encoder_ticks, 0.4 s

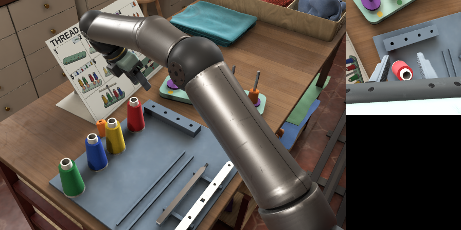R joints 16 53 5 54 -29 87 -87, 635 -244 162, -30 -36 -88, -95 23 23, 52. Torso joints 480. Base. Camera 103 335 762, 42 -60 -68, -81 -59 1
2230,2655,2102,2658,1722,3043,1058,52,480,0,0,2048

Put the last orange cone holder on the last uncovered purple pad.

2147,2710,2121,2590,1668,3048,958,52,480,0,0,2048
